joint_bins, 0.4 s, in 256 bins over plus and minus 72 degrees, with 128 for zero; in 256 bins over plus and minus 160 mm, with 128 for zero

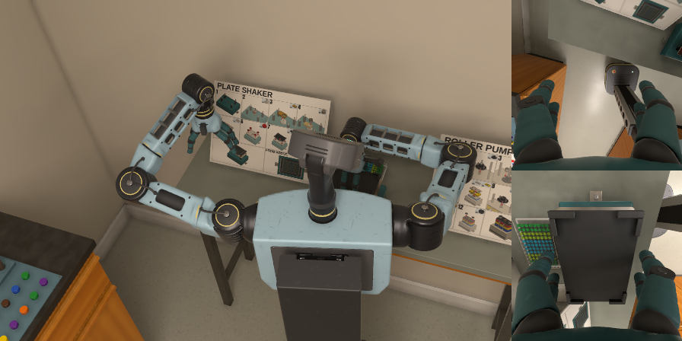R joints 78 28 -87 100 -101 89 86, 446 -62 112, 0 0 -100, -97 26 0, 112, tips 19 -66 131, 19 66 131, -19 66 131, -19 -67 131. L joints 110 77 -79 113 -73 116 -50, 379 347 345, 0 0 -100, 0 -100 0, 112, tips 19 66 131, 19 -66 131, -19 -66 131, -19 66 131. Torso joints 779. Base. Camera -830 -96 1638, 64 17 -75, 12 -98 -12

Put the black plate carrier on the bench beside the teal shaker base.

128 128 128 128 128 128 128 191 128 140 128 128 118 128 128 118 128 128 138 128 128 128 128 128 128 128 128 255 128 128 128 128 128 128 128 128 128 128 128 128 128 128 128 128
